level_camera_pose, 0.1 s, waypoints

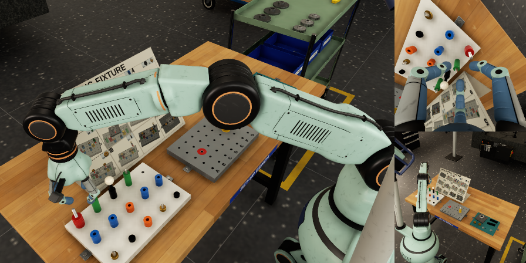R -279 645 455, 1 100 0, -88 1 48, 40, tips 0 -28 147, 25 14 147, -24 14 146. Base. Camera 1619, 1 69 73, 100 -1 0
R430661364501600500412501548040t500500500i500500500m500500500 B500500500

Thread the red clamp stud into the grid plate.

R425672360500600500415500553040t500499499m500500501
